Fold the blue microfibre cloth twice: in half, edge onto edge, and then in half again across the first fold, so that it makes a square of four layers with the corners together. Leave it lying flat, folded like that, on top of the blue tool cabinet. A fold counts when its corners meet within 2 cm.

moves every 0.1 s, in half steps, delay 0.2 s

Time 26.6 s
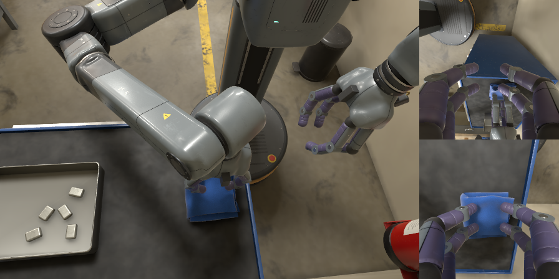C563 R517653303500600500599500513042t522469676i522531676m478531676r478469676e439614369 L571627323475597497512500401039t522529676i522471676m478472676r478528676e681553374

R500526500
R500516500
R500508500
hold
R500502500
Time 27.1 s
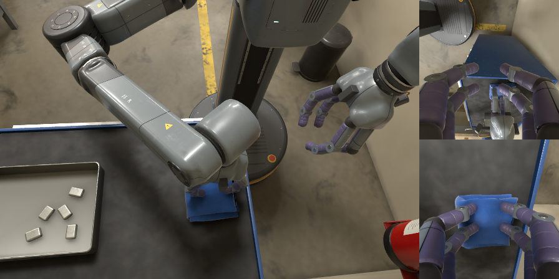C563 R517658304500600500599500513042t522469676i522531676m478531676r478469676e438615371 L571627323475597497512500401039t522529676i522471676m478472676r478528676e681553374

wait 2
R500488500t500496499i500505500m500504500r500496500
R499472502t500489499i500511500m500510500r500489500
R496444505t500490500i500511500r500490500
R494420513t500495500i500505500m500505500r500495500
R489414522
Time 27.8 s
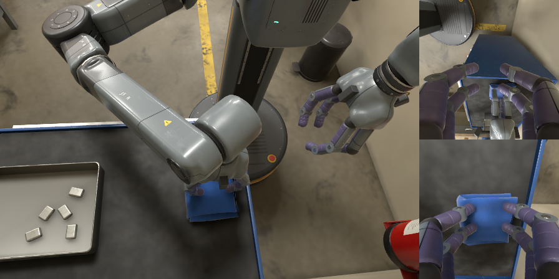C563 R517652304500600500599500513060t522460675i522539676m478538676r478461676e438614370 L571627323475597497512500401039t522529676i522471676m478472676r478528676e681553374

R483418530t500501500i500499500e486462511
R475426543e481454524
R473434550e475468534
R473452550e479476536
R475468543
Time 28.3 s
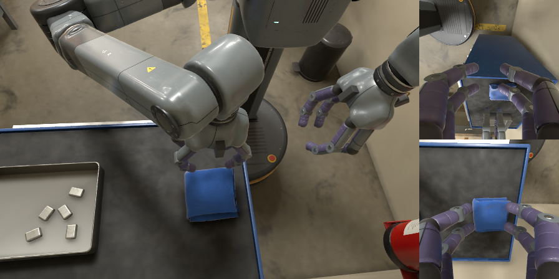C563 R511629315500600499599500513061t522460676i522540676m478540676r478460676e434605375 L571627323475597497512500401039t522529676i522471676m478472676r478528676e681553374

R483482528
R491492518
R496496507
hold
hold
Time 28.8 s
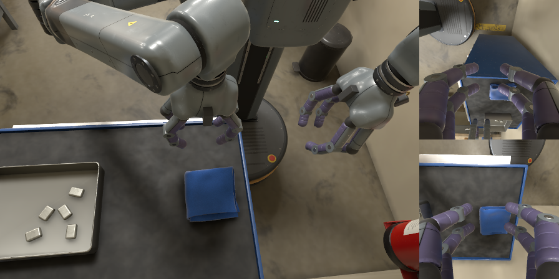C563 R507626321500600500599500513060t522460676i522540676m478540676r478460676e431602381 L571627323475597497512500401039t522529676i522471676m478472676r478528676e681553374

R507504492t500508500i500492500m500492500r500508500
R516510480t500511500i500488500m500488500r500512500
R530526463t500501500i500499500m500499500r500501500
R541540452t500503500i500494499m500494499r500506499
R541554452t500503500i500497500m500497500r500503500
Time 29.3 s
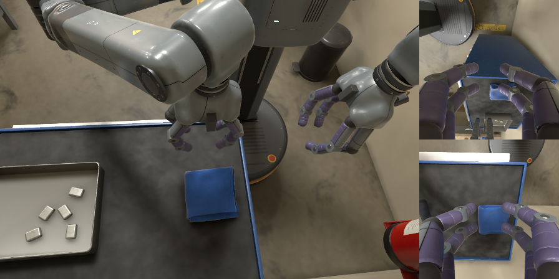C563 R511628317500600500599500513044t522468676i522532676m478532676r478468676e434604376 L571627323475597497512500401039t522529676i522471676m478472676r478528676e681553374

R535564458
R525572470t501500500i500499500m500499500r500501500
R518576480t500503499i500494499m500494499r500506499
R510574488t500502500i500498500m500499500r500502500
R504564495i500497499m500497499r500503499
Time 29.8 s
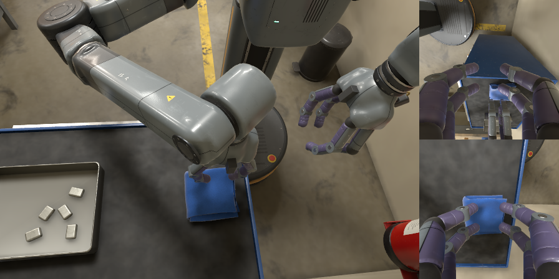C563 R519646306500600501599500513038t522471675i522528675m478528675r478472675e439610368 L571627323475597497512500401039t522529676i522471676m478472676r478528676e681553374

R500546500t500500501i500501501m500501501r500499501
R501528502m500501501
R500518500
R500516500i500501500
R500514500
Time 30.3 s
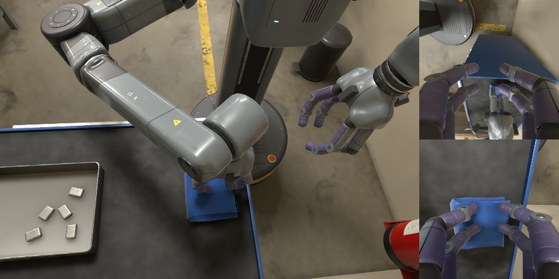C563 R520658306500600500599500513035t522472676i522527676m478527676r478473676e438613370 L571627323475597497512500401039t522529676i522471676m478472676r478528676e681553374

R500512500r500499500
Rm500501500
Ri500503501
hold
Rm500502500
R498504499i500504501r500498500
R498494499
R498476499t500499500m500502501
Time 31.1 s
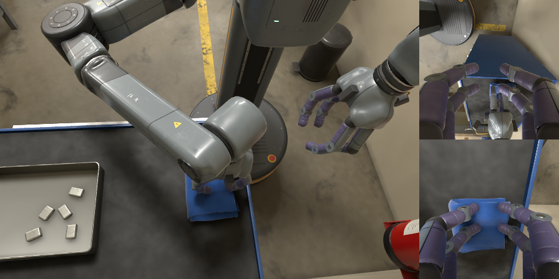C563 R520659306500600500599500513034t522473676i522526675m478527675r478473676e438613370 L571627323475597497512500401039t522529676i522471676m478472676r478528676e681553374

R489444501i500503501r500498501
R480418505i500501501m500500501r500499501
R466412511i500499500m500499500r500501500
R452416513
R439426516i500498499
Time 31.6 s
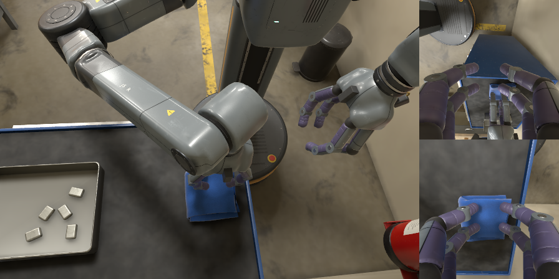C563 R517646306500600500599500513039t522472676i522530677m478529676r478471676e437609371 L571627323475597497512500401039t522529676i522471676m478472676r478528676e681553374

R428438517
R421448521
R420456523
R430468519
R444478513
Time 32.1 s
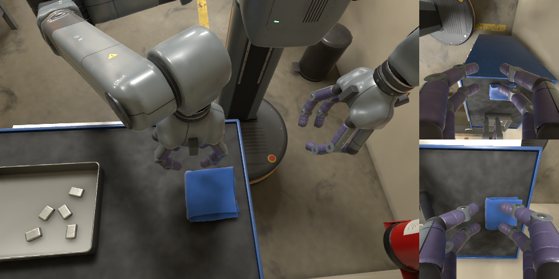C563 R498628311500600500599500513037t522472676i522528676m478528676r478472676e430602384 L571627323474597497512500401039t522529676i522471676m478472676r478528676e681553374

R462486508
R477494506
R489498503
hold
hold
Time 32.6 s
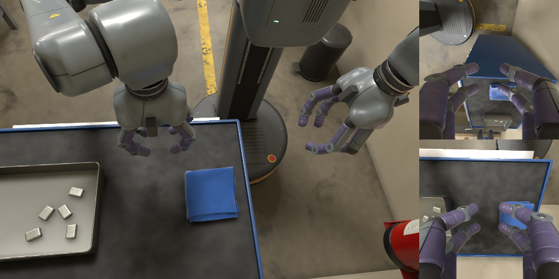C563 R486623314500600500599500513037t522472676i522528676m478528676r478472676e427599392 L571627323475597497512500401039t522529676i522471676m478472676r478528676e681553374

hold
hold
hold
hold
hold
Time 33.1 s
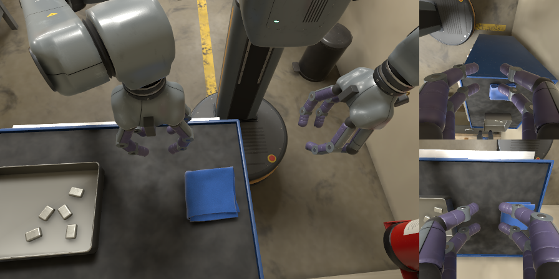C563 R486623314500600500599500513037t522472676i522528676m478528676r478472676e427599392 L571627323475597497512500401039t522529676i522471676m478472676r478528676e681553374

hold
hold
hold
hold
hold
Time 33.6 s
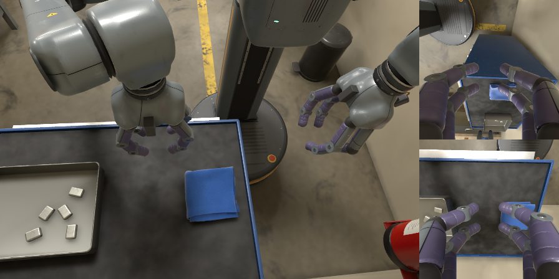C563 R486623314500600500599500513037t522472676i522528676m478528676r478472676e427599392 L571627323475597497512500401039t522529676i522471676m478472676r478528676e681553374

done
